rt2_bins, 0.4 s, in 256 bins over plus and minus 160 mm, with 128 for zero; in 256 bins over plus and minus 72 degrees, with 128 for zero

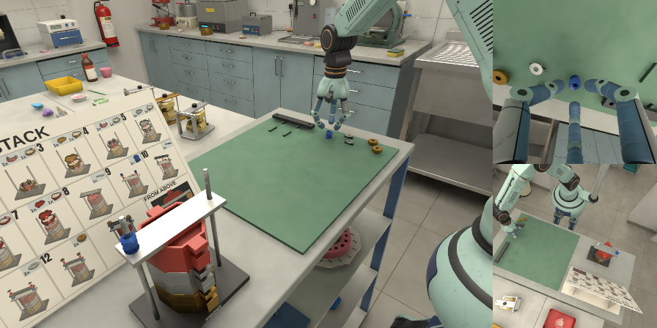R 460 -220 60, 0 0 -100, 99 -16 0, 34, tips 0 -25 146, 21 12 146, -22 12 147. Base. Camera 49 588 476, 59 -61 -53, -74 -67 -5

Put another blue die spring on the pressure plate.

0 128 128 121 128 128 127 194 128 128 128 128 128 128 128 128 128 128 128 128
